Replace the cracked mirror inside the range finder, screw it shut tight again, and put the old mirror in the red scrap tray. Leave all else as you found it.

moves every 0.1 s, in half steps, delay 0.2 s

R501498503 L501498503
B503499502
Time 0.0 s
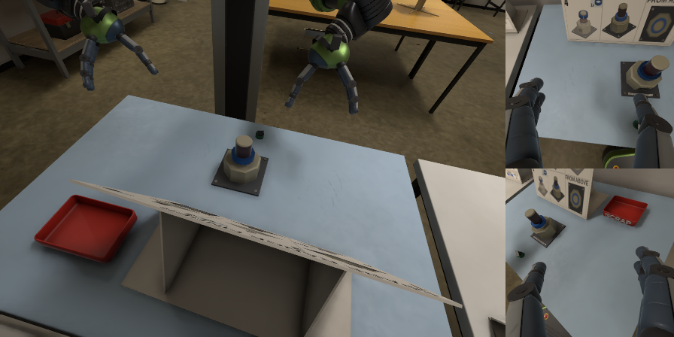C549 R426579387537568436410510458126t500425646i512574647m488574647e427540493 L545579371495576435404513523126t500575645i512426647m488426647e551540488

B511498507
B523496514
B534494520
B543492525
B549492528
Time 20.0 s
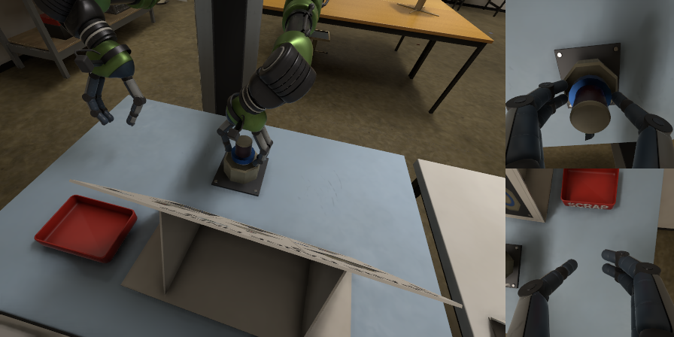C549 R430589360497592462400500506035t500473645i512525647m488525647e439542465 L501606355500600499420501560064t500541645i512460647m488460647e533527425

L501498503501636498500
L500496504501636498500
L501496503501636498500
L501496503501636498500
L501498503499636497500
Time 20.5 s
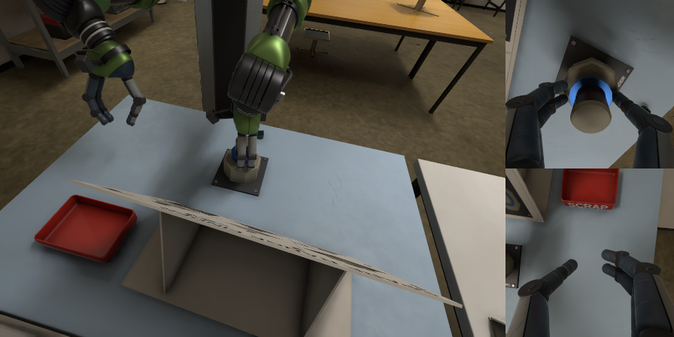C549 R430589360498592462400500506035t500473645i512525647m488525647e439542465 L501606355499600499510501600064t500541645i512460647m488460647e524517414

L502498505499636497500
L503498503499634497500
L503498503499634497500
L501500503498636499500
L503500503496636498500
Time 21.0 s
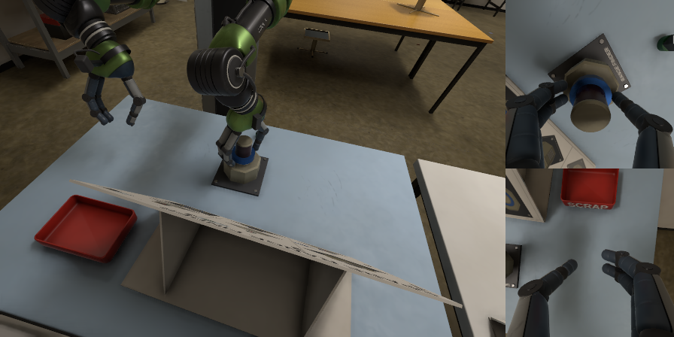C549 R430589360498592462400500506035t500473645i512525647m488525647e439542465 L501606355499600501594501534064t500541645i512460647m488460647e520523423

L504498502496636498500
L504498502496636498500
L501498503497636501500
L501498503497636501500
L502498501497632501500
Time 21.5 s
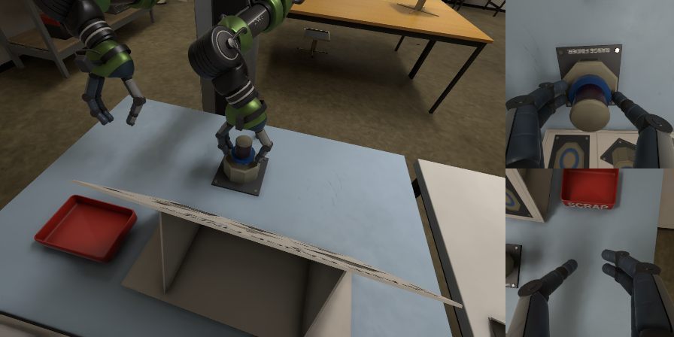C549 R430589360498592462400500506035t500473645i512525647m488525647e439542465 L501606355500600501583501445064t500541645i512460647m488460647e527534441

L502498501497620503500
L502498501497604503500
L500498500497580503500
L501498498497560503500
L500498500497534501500
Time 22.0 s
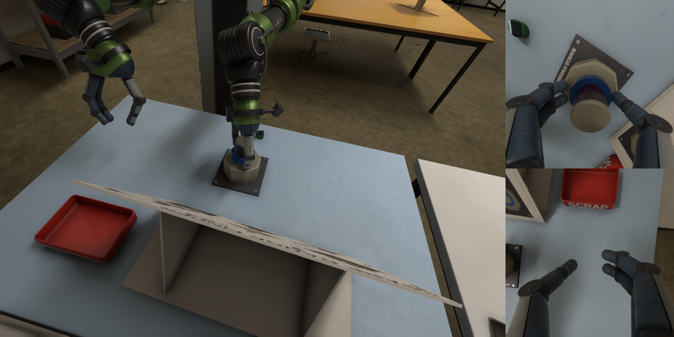C549 R430589360498592462400500506035t500473645i512525647m488525647e439542465 L501606355500600501507501400064t500541645i512460647m488460647e535539451

L502498501497516501500
hold
hold
hold
hold
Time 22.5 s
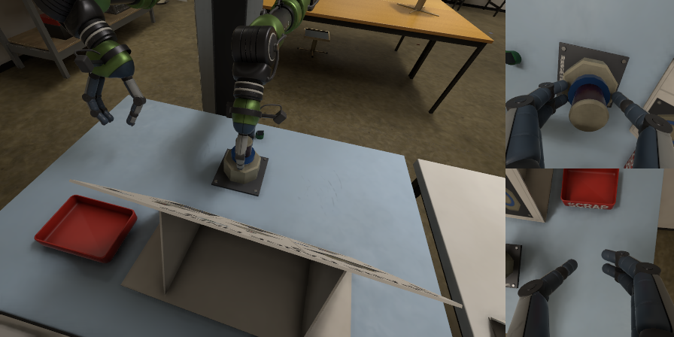C549 R430589360498592462400500506035t500473645i512525647m488525647e439542465 L501606355500600500486500401064t500541645i512460647m488460647e536539452

hold
L500500504
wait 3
Lt500496500i500504500m500504500
L501498503500498500500t500495500i500505500m500505500
L501498503500496500500t500495500i500505500m500505500
L501498503500494500500t500495500i500505500m500505500
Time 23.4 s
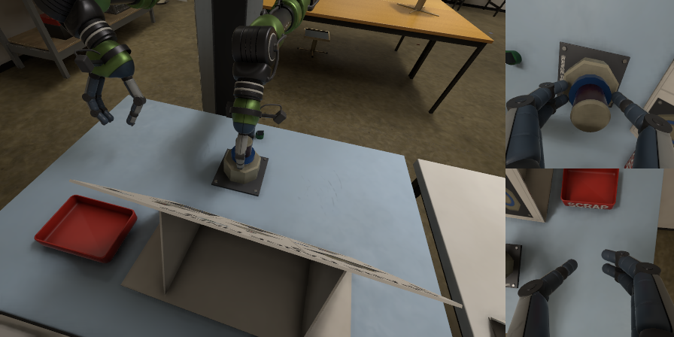C549 R430589360498592462400500506035t500473645i512525647m488525647e439542465 L501606355500600500487500401057t500538645i512464647m488463647e536539453

L501500503500488500500t500501500i500505500m500505500
L501500503500480500500t500501500i500505500m500505500
L501498503500464500500t500496500i500502500m500502500
L502498501500446500500t500488498i500505499m500506499
L500498500500422500500t500481496i500510498m500511498
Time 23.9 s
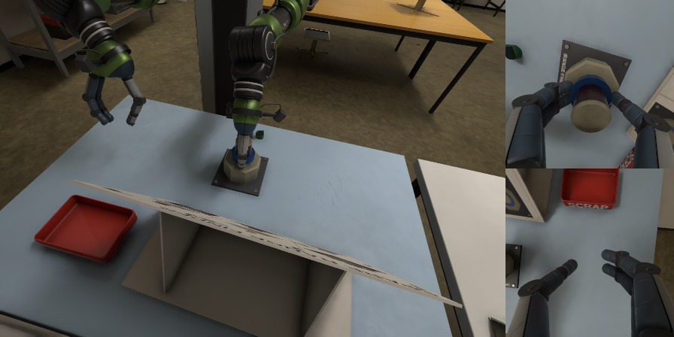C549 R430589360498592462400500506035t500473645i512525647m488525647e439542465 L501606356500600500498500400054t500538645i512468647m488467647e535539452

L500498500500404500500t500480495i500512497m500513497
L499498502500388500500i500513497m500515497
L499498502500378500500
L499498502501370498500
L499498502501368498500
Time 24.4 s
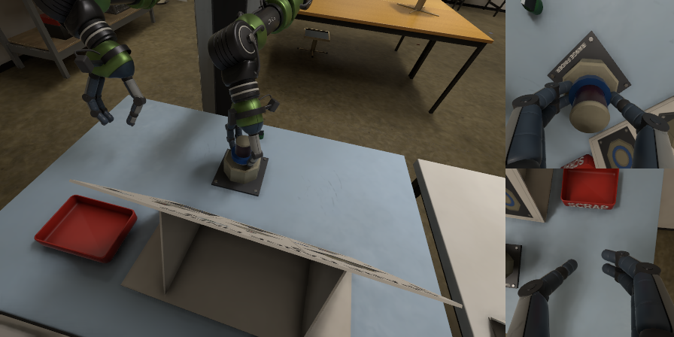C549 R430589360497592462400500506035t500473645i512525647m488525647e439542465 L501606355499600500572501431050t500535645i512468646m488467647e529536444

L499498502501368498500
L501498503501368498500
L501496503501368498500
L502496501503368499500
L502498501502368501500
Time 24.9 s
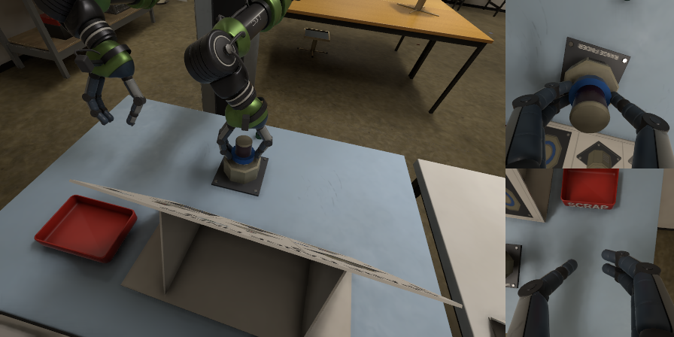C549 R430589360498592462400500506035t500473645i512525647m488525647e439542465 L501606355500600499599501514050t500535645i512468646m488467647e521526428

L502498501502368501500
L501496503502368501500
L503496503502368501500
L503498503501368503500
L503498503501368503500
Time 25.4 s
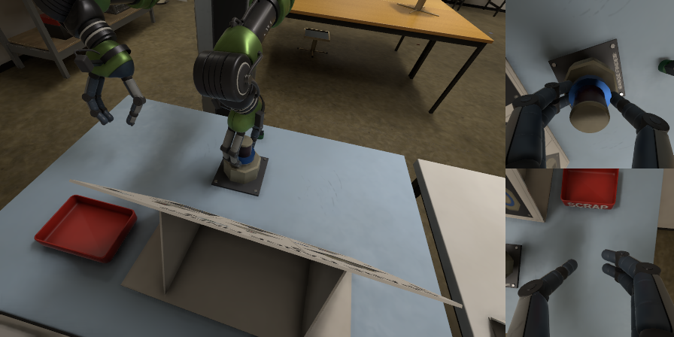C549 R430589360498592462400500506035t500473645i512525647m488525647e439542465 L501606355501600499542501591050t500535645i512468646m488467647e522517414

L503498503501368503500
L503498503501368503500
L503498503500366504500
L503498503498366504500
L503498503498366504500
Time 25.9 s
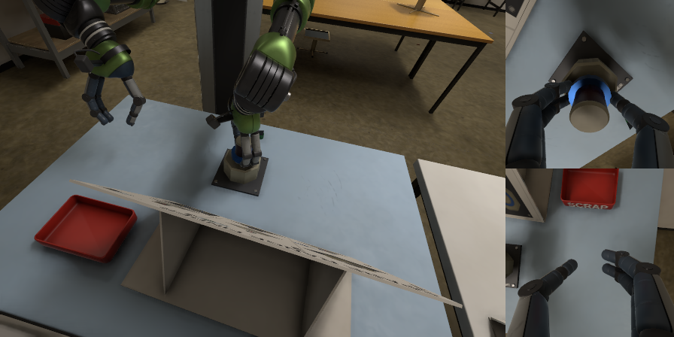C549 R430589360498592462400500506035t500473645i512525647m488525647e439542465 L501606355502600500446501584050t500535645i512468646m488467647e531524420

L503498503498368504500
L502498505498368504500
L502498505498368504500
L502498505499366502500
L500498504497370501500
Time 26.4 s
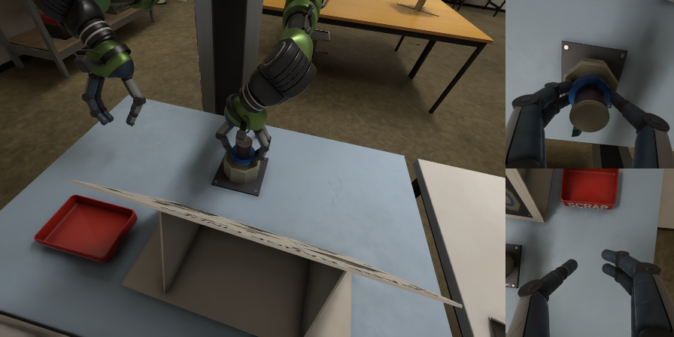C549 R430589360498592462400500506035t500473645i512525647m488525647e439542465 L501606355501600501400501500050t500535645i512468646m488467647e537535438

L500498504497382501500
L500496504497398503500
L500496504497418503500
L499498502497440501500
L499496502497464501500
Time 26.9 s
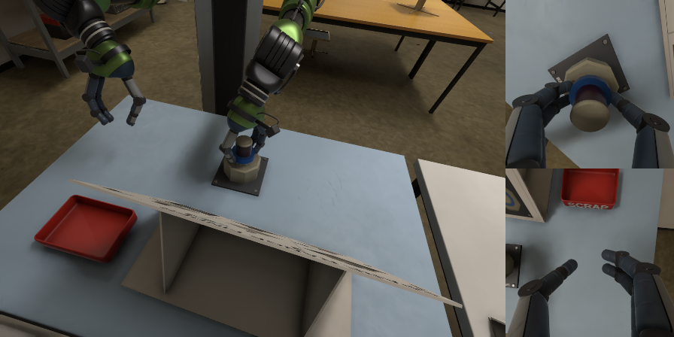C549 R430589360498592462400500506035t500473645i512525647m488525647e439542465 L501606355500600501434501425050t500536645i512468646m488467647e538539450

hold
hold
L499498502498500499500
hold
hold
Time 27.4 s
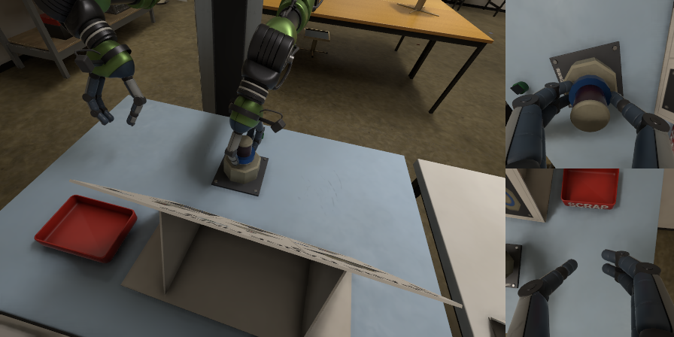C549 R430589360498592462400500506035t500473645i512525647m488525647e439542465 L501606355500600500447500415050t500535645i512468646m488467647e537539452

Lt500486498i500510499m500511498
L501498503500502500500t500495500i500503500m500504500
L501498503500504500500t500501500i500499500m500499500
L501498503500508500500t500502500i500498500m500498500
L501500503500522500500t500503500i500497500m500497500
L501500503500540500500t500504500i500496500m500496500
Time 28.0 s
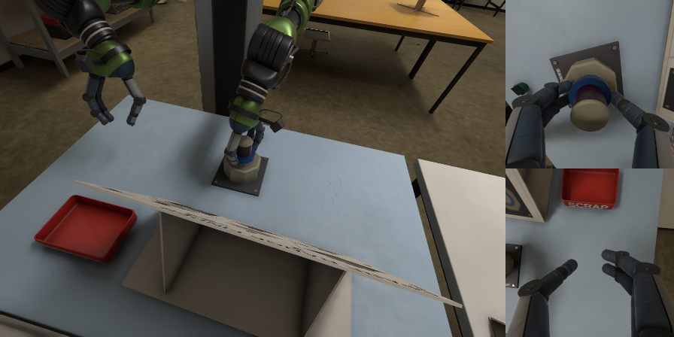C549 R430589360498592462400500506035t500473645i512525647m488525647e439542465 L501606355500600500445501417054t500538645i512466647m488465647e537539451

L501500503500566500500t500505500i500494500m500495500
L501498503499586502500
L500498500499608502500t500500501i500497500
L502498501499622502500
L500496500499632502500t500499500
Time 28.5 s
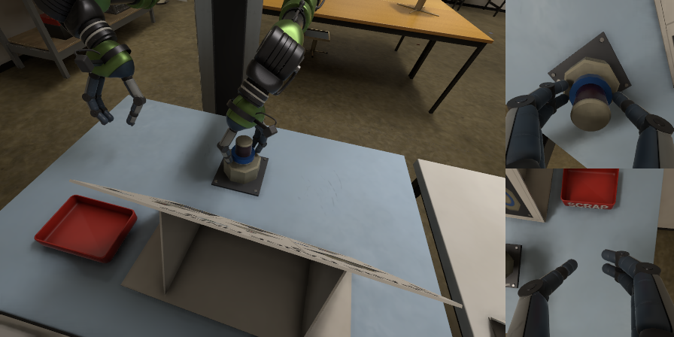C549 R430589360498592462400500506035t500473645i512525647m488525647e439542465 L501606356501600500411501454065t500543645i512460647m488460647e538538447

L500498500502636501500
L500498500502636501500
L500498500502636501500
L501496503502634501500
L501496503502634501500
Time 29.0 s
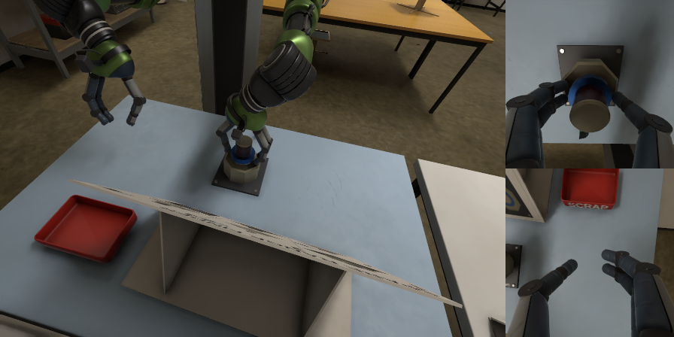C549 R430589360498592462400500506035t500473645i512525647m488525647e439542465 L501606355500600499414501551064t500541645i512460647m488460647e535530429

L501496503501636498500
L501496503501636498500
L500496504501636498500
L500496504501634498500
L501498503499636497500
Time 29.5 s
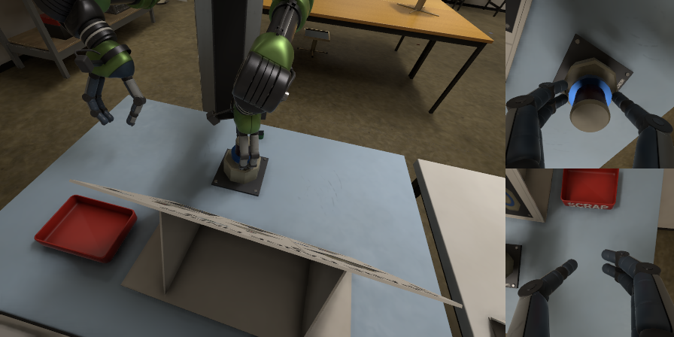C549 R430589360498592462400500506035t500473645i512525647m488525647e439542465 L501606355499600500510500599064t500541645i512460647m488460647e526518415

L501498503499636497500
L501498503499636497500
L501498503499636497500
L503498503497636497500
L504498502496636498500
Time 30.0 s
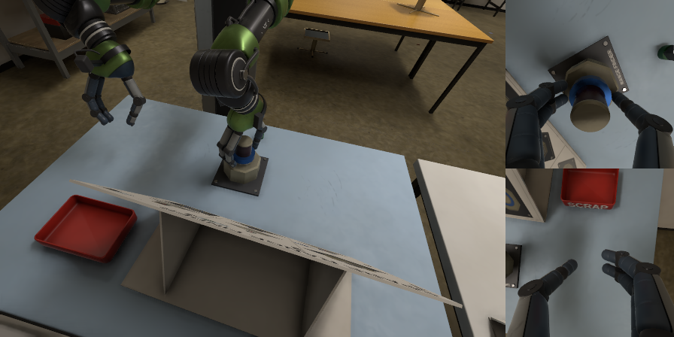C549 R430589360498592462400500506035t500473645i512525647m488525647e439542465 L501606355499600501585501552064t500541645i512460647m488460647e520521420

L504500502496636498500
L504500502498636499500
L501500503496636498500
L502498501496636500500
L501498503497636501500
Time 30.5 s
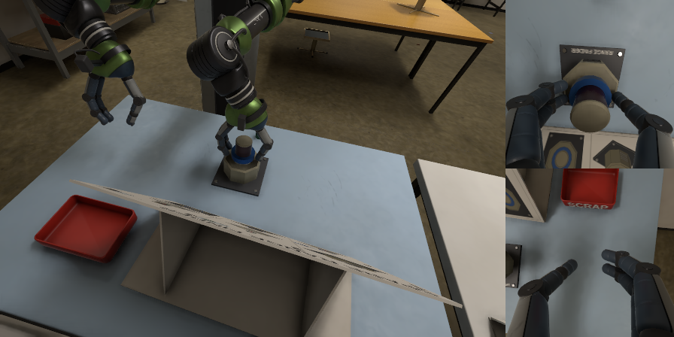C549 R430589360498592462400500506035t500473645i512525647m488525647e439542465 L501606355500600502583501445064t500541645i512460647m488460647e525533438

L502498501497632501500
L502498501495620502500
L503498499495604502500
L501496498497580503500
L501496498497560503500
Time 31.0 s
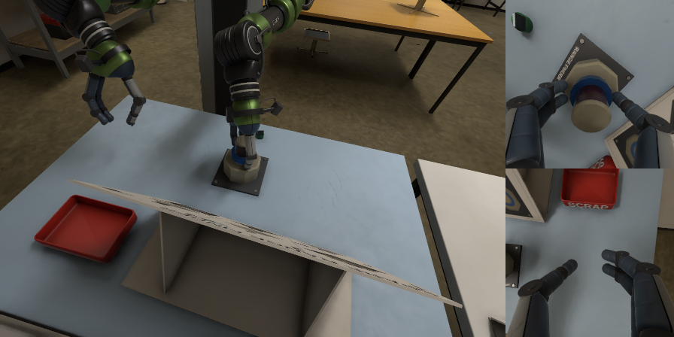C549 R430589360498592462400500506035t500473645i512525647m488525647e439542465 L501606356501600501507501400064t500541645i512460647m488460647e534539451

L500498500497534501500
L501498503497516501500
hold
hold
hold
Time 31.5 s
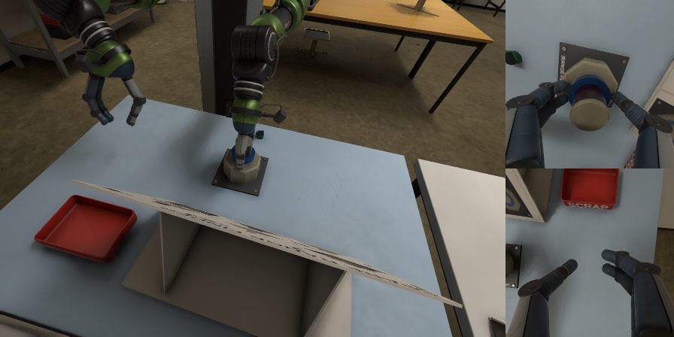C549 R430589360498592462400500506035t500473645i512525647m488525647e439542465 L501605355500600500486500401064t500541645i512460647m488460647e536539453

Lt500496500i500504500m500504500
L501500503502498501500t500495500i500505500m500505500
L501500503502496501500t500495500i500505500
L501500503500494500500t500495500i500505500m500505500
L501498503500488500500t500501500i500505500m500505500
L501498503500480500500t500501500i500505500m500505500
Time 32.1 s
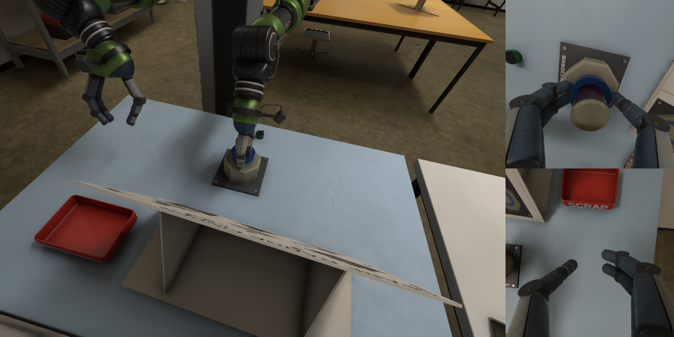C549 R430589360498592462400500506035t500473645i512525647m488525647e439542465 L501606355500600500488500401055t500537645i512465647m488465647e536539452

L501498503500464500500t500496499i500502499m500502499
L500498500500446500500t500488498i500505499m500506498
L500498500500422500500t500481496i500510498m500511497
L499498502500404500500t500480496i500512498m500513498
L499498502498388499500i500513497m500514497
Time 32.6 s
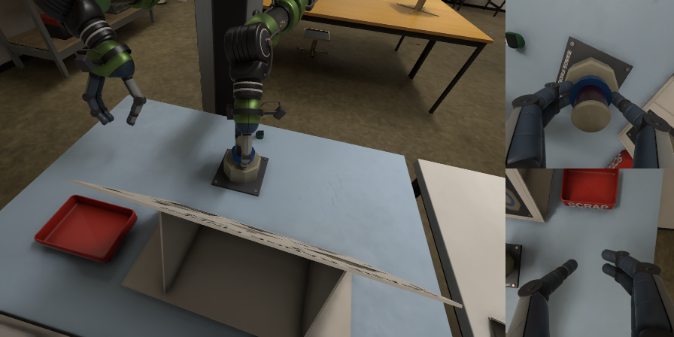C549 R430589360498592462400500506035t500473645i512525647m488525647e439542465 L501606355500600501519501402051t500536645i512468646m488467646e534539450

L499496502499378497500
L499496502501372498500
L499496502501372498500
L500496500501372498500
L500496500501370498500
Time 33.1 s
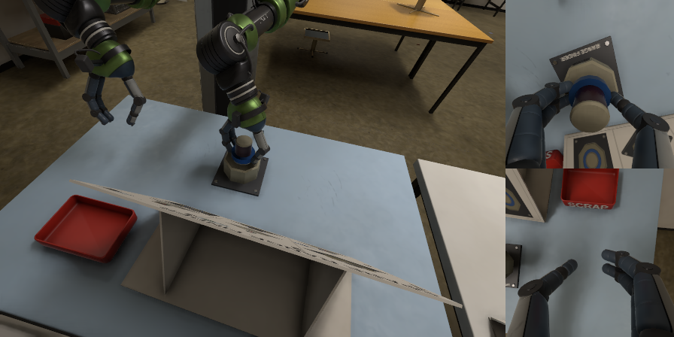C549 R430589360498592462400500506035t500473645i512525647m488525647e439542465 L501606355499600500593500463050t500535645i512468646m488467646e526533438

L502496501500370500500
L502496501502370501500
L502496501502370501500
L502494501502370501500
L502494501502370501500
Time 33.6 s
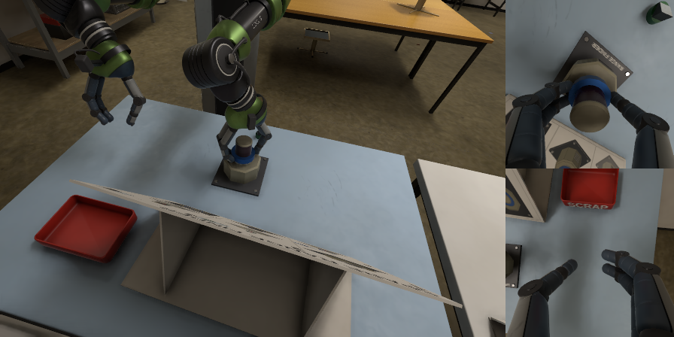C549 R430589360498592462400500506035t500473645i512525647m488525647e439542465 L501606355500600499582501557050t500535645i512468646m488467646e520522421

L504494502502370501500
L504494502501370503500
L503494503501370503500
L503494503501370503500
L503494503501370503500
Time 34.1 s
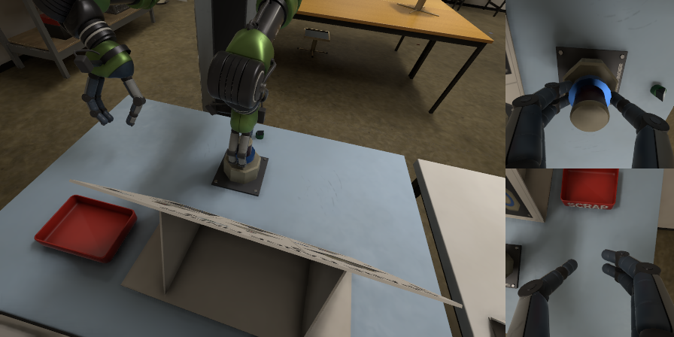C549 R430589360498592462400500506035t500473645i512525647m488525647e439542465 L501605355501600499498501600050t500535645i512468646m488467646e525518415

L503494503501370503500
L503494503498370504500
L503494503498370504500
L503494503498370504500
L503494503499370502500
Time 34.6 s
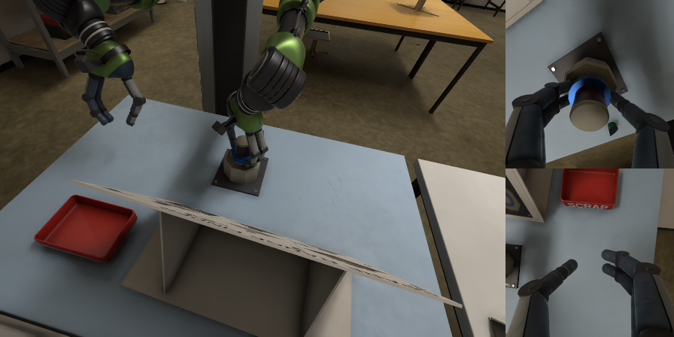C549 R430589360498592462400500506035t500473645i512525647m488525647e439542465 L501605355501600500422501562050t500535645i512468646m488467646e534528426

L502494505499370502500
L502494505497370501500
L502494505497372503500
L500492504497382503500
L500492504497398503500
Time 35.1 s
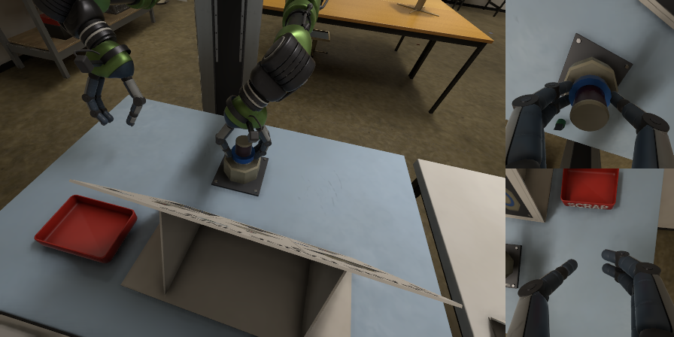C549 R430589360498592462400500506035t500473645i512525647m488525647e439542465 L501605355501600501405501469050t500535645i512468646m488467646e538537443

L500494504497420501500
L499496502496440500500
L500498500498464499500
hold
hold
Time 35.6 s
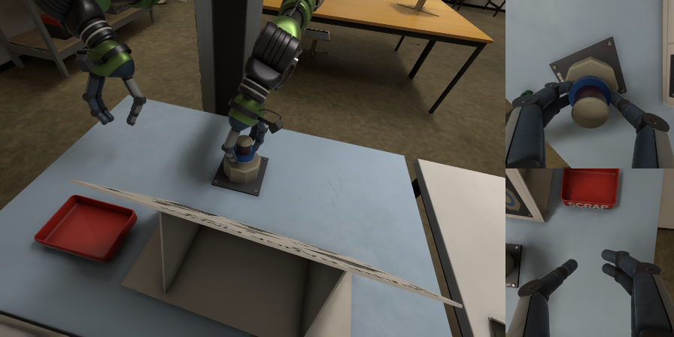C549 R430589360498592462400500506035t500473645i512525647m488525647e439542465 L501605355500600500438500422050t500535645i512468646m488467646e538539451

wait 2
L501500503t500491499i500507499m500507499
Lt500501500i500501500m500501500
Lt500501500i500499500m500499500
L501498503t500502500i500497500m500497500
L501494503500502500500t500503500i500496500m500496500
L501488503500506500500t500504500i500493500m500494500
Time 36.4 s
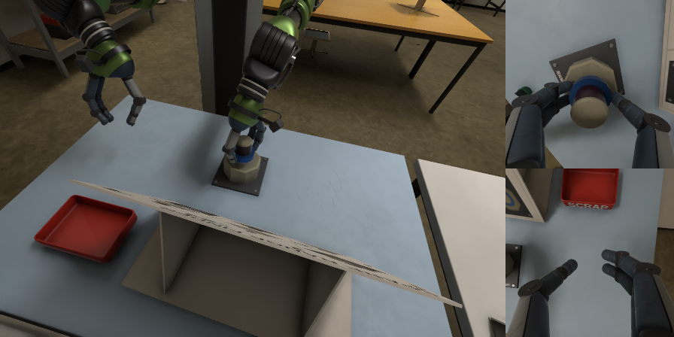C549 R430589360498592462400500506035t500473645i512525647m488525647e439542465 L501605355500600500439500420054t500538645i512467646m488465647e538539451

L501482503500514500500m500496500
L501480503500526500500t500501500i500496500
L502484501500548500500
L500492500500570500500
L500496500500592500500
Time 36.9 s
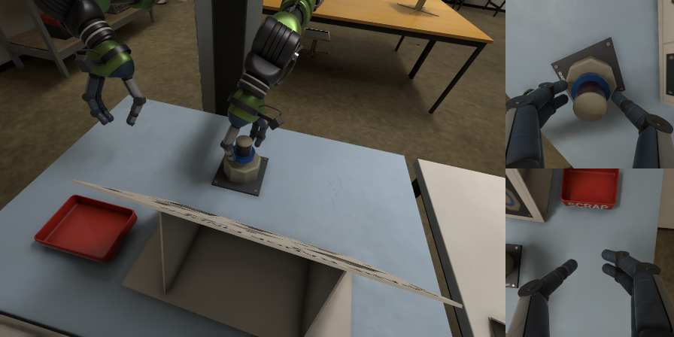C549 R430589360498592462400500506035t500473645i512525647m488525647e439542465 L501602356500600500428501431063t500541645i512460646m488461647e538539450

L500498500499604502500
L499498502501600503500
L501498503499586502500
L501496503493560501500
L501494503483538503500
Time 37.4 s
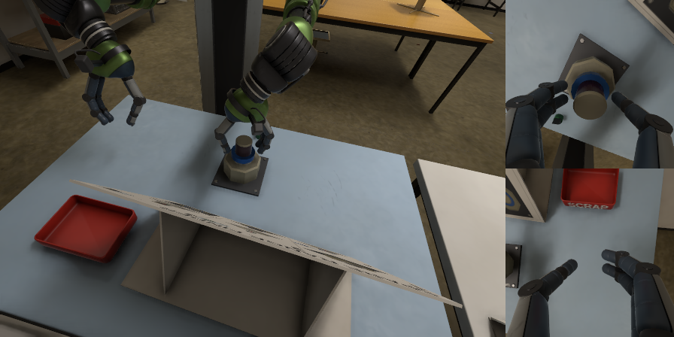C549 R430589360498592462400500506035t500473645i512525647m488525647e439542465 L501602355500600500400500494063t500541645i512460646m488461647e537536441

L501492507476524505500
L503492508471520507500
L503492508469520506500
L501494507469520506500
L501494507471520507500
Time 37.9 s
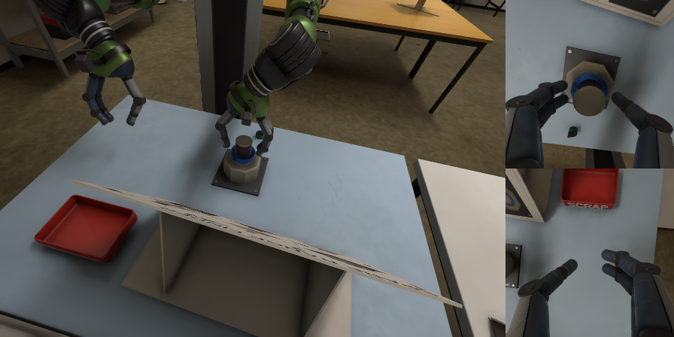C549 R430589360498592462400500506035t500473645i512525647m488525647e439542465 L501600356495598480402499519063t500541645i512460646m488461647e539538447

L500496504473518506500
L503496503478516505500
L502496505480512504500
L500496504483510503500
L500498504488508503500
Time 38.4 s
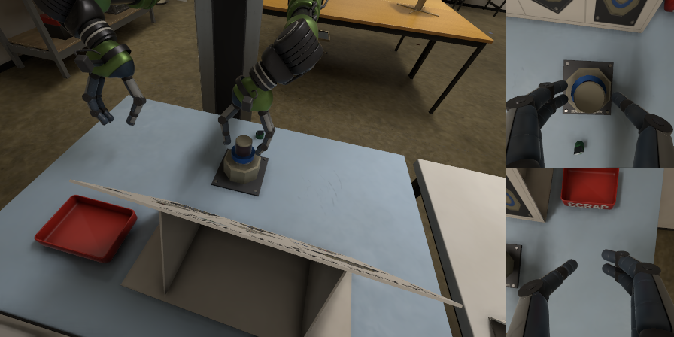C549 R430589360498592462400500506035t500473645i512525647m488525647e439542465 L501599356487592464405499532063t500541645i512460646m488461647e541540455

hold
hold
hold
Lt500496500i500504500m500504500
Lt500488500i500512500m500512500
Lt500488500i500512500m500512500
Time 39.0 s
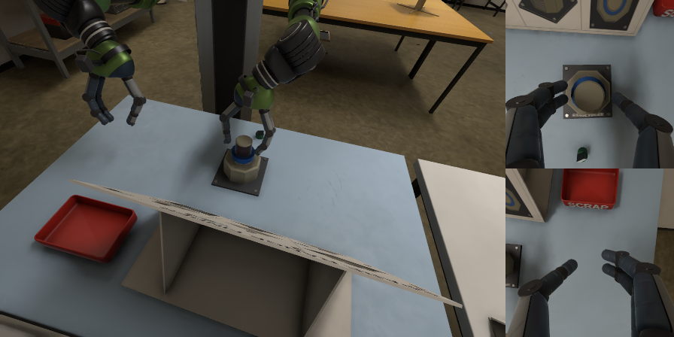C549 R430589360498592462400500506035t500473645i512525647m488525647e439542465 L501599356485591461406500534062t500540645i512460646m488461647e542541457

Lt500488500i500512500m500512500
Lt500492500
Lt500497499i500503499m500503499
Lt500493498i500506498m500506498
Lt500488496i500509497m500509497
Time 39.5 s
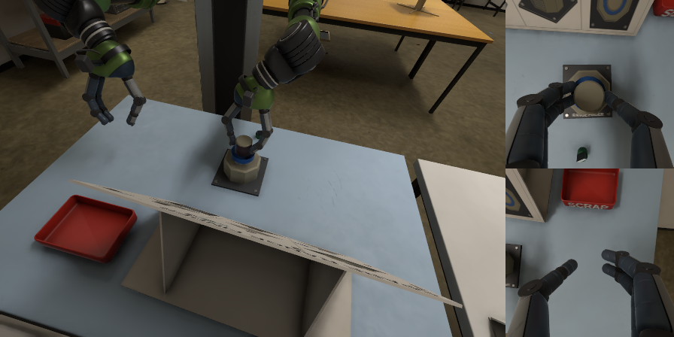C549 R430589360498592462400500506035t500473645i512525647m488525647e439542465 L501599356485591461406500534035t500526645i512474647m488474647e542541457

L501496503i500509498m500509498
L501482503i500509498m500509498
R505498502 L501464503
R526500501500494500500 L499440502
R553500499500488500500 L506426501m500509498
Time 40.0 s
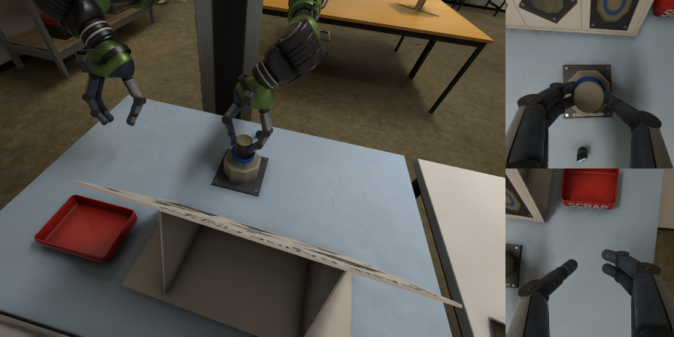C549 R430589360498592462400500506035t500473645i512525647m488525647e439542465 L501598356485591461406500534032t500524644i512475646m488476646e542541457

R585500496500478500500 L535428500498492499500
R609500496502472501500 L570444501500484500500
R623500494502468501500 L600470501500476500500
R630502494503466499500 L618492500500472500500
R631502495503466499500 L627518500500470500500
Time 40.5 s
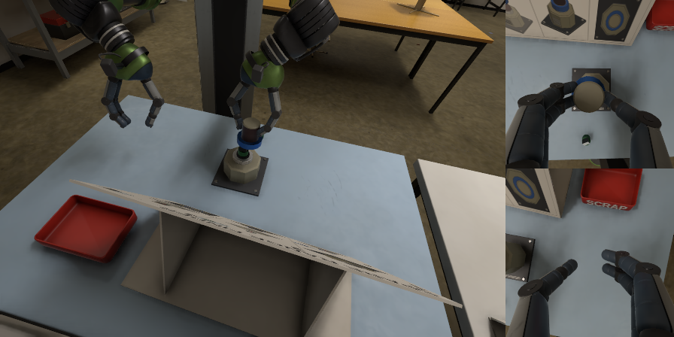C549 R446590359502593462400499493035t500473645i512525647m488525647e437542464 L508584356488591460404500529032t500524644i512475646m488476646e543541459

R631502495503466499500 L625534499500470500500
R630502494503466499500 L616554499501472498500
R628500494503466499500 L607568502499474497500
R619500494503468499500 L593574502499478497500
R609500496503470499500 L581574501498482499500
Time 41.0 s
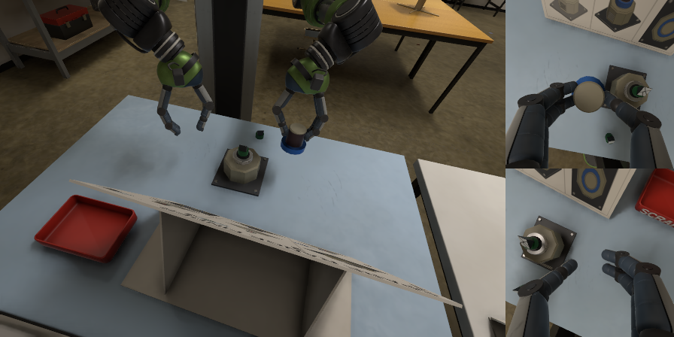C549 R477591357511594466406499465035t500473645i512525647m488525647e437543455 L537592355497591458400499506032t500524644i512475646m488476646e546542463

R594500496503476499500 L565566501500484500500
R579500496501480498500 L555556500500486500500
R563500497501484498500 L541544501501490498500
R547500499501486498500 L531534503499492497500
R528498501 L518520504
